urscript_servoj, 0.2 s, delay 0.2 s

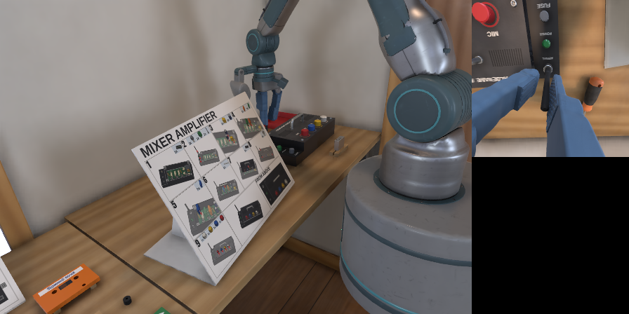R joints 16 26 111 0 43 3, 510 -136 935, 0 0 -100, 33 95 0, 17. Torso joints 160. Base. Camera -46 691 1282, 58 -69 -43, -78 -62 -7
servoj([0.2744, 0.4543, 1.9416, -0.0040, 0.7458, 0.0608])
rq_move(206)
set_torso([0.160])
set_base([0.000, 0.000, 0.0000])

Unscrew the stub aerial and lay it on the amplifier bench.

servoj([0.2713, 0.4577, 1.9353, -0.0039, 0.7444, 0.4360])
set_base([0.000, 0.000, -0.0005])
